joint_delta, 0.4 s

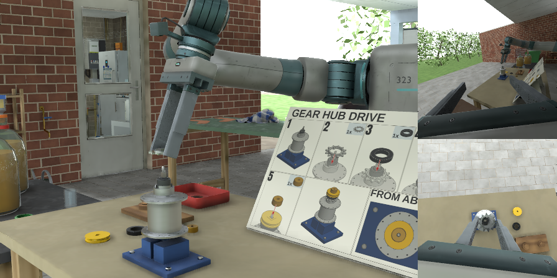R joints 99 47 -83 93 -103 98 73, 711 -354 209, 29 -17 -94, -49 -87 1, 51. L joints 43 42 7 87 -67 87 -42, 653 356 301, 35 -93 -10, -93 -35 4, 128. Torso joints 604. Base. Camera 1398 176 333, -84 -53 -12, -53 85 -1

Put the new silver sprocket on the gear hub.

R471496493506477475522490 B500500500
